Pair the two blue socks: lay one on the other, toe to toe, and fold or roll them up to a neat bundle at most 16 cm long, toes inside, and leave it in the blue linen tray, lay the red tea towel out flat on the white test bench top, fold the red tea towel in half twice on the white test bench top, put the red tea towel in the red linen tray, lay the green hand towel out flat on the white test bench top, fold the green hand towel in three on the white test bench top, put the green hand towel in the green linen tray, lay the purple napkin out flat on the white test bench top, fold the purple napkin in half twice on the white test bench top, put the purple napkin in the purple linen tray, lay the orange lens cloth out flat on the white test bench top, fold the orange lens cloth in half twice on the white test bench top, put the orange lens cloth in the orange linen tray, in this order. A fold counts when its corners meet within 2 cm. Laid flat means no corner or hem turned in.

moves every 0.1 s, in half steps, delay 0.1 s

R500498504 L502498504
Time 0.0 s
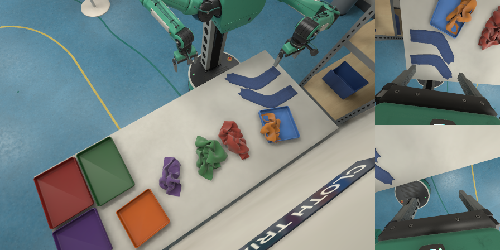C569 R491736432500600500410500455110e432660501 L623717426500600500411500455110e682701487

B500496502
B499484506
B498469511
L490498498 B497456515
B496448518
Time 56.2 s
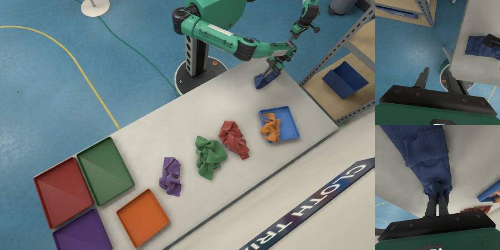C569 R626791454454582467554496416007e570712440 L671766507500600500415500447044e684713598

R500526500496486520500e500634518
R496518498e496590514
R496506498498498504500
R496498498498498500500
hold
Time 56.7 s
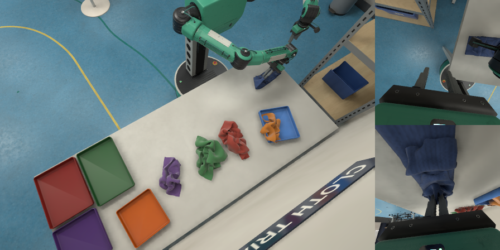C569 R626795453448577462559500419007e569730442 L671766507500600500415500447044e684713598

hold
hold
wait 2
R496498502500500500508
hold
R498498500500500500512
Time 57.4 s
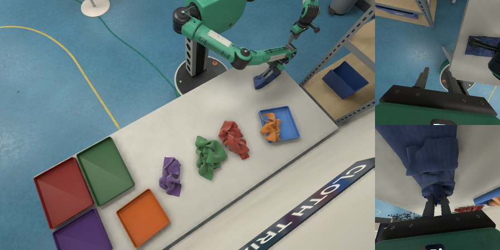C569 R626795453448577462559500419015e569730442 L671766507500600500415500447044e684713598

R498498500
R498498500500500500511
hold
R496496502500500500512
hold
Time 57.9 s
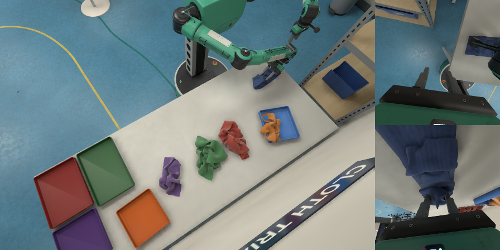C569 R626795453448577462559500419048e569730442 L671766507500600500415500447044e684713598

hold
R498498500
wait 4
R502484504504500494505e502480496
R504468504508500488506e496456482
R504454504514500482500e488438468
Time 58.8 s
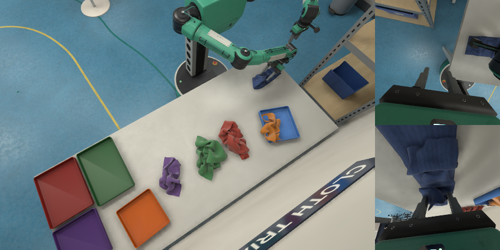C569 R627793454450579463559500419056e569726440 L671766507500600500415500447044e684713598

R502448506518500476500e476440456
R504454508520500474500e470462454
R506464506520502474500e466482456
R508470506520502474500
R508470506520500474500
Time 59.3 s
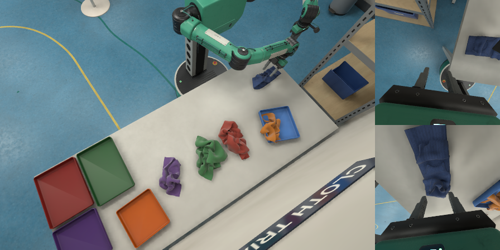C569 R629782455469592478559500419056e561716428 L671766507500600500415500447044e684713598

R506474508520500474500
R506474508518500474500
R506478506516500478500
R504482504512500484500
hold
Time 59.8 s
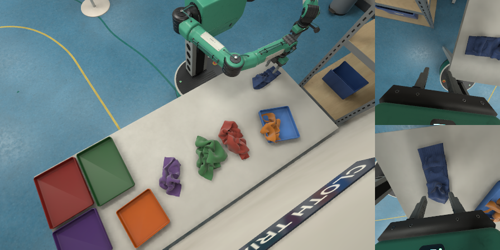C569 R631776457489599492559500419056e553716420 L671766507500600500415500447044e684713598

R498496502502500498500
hold
R498498500
R496498498 L496498500
R494496488500506500500 L496500496498506500500
R490494476500514498500 L494502490496514502500
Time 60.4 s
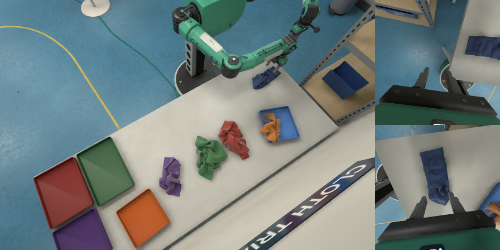C569 R631775457493600495559500419056e551717418 L671766507500600500415500447044e684713598

R484490458500520496500 L492504482494522504500
R478488448500526496500e468494474 L490506478492526504500
R478486442500530498500e466490474 L488508476490530504500
R478486444502530498500e468494476 L488508476490530506500
R478486446502528496500 L490508476492530506500e506502486
